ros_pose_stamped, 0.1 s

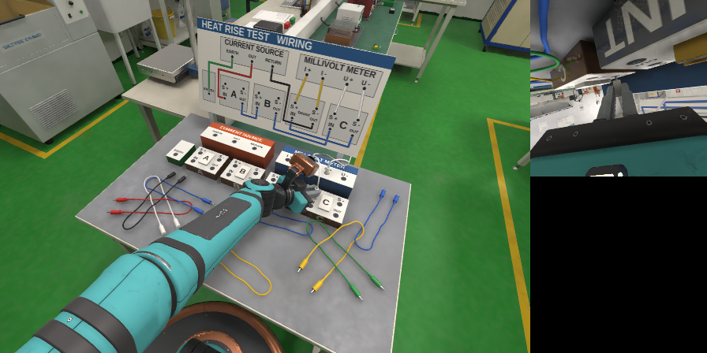R 564 -225 863, 61 -67 -43, 74 67 0, 12. Camera 67 -167 1484, 64 13 -76, 21 -98 2
pose: {position: {x: 0.5637, y: -0.2252, z: 0.8632}, orientation: {x: 0.342, y: 0.775, z: -0.215, w: 0.487}}
gripper: {position: 0.0117}

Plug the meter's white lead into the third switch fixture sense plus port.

pose: {position: {x: 0.5637, y: -0.2248, z: 0.8581}, orientation: {x: 0.342, y: 0.775, z: -0.214, w: 0.487}}
gripper: {position: 0.0000}
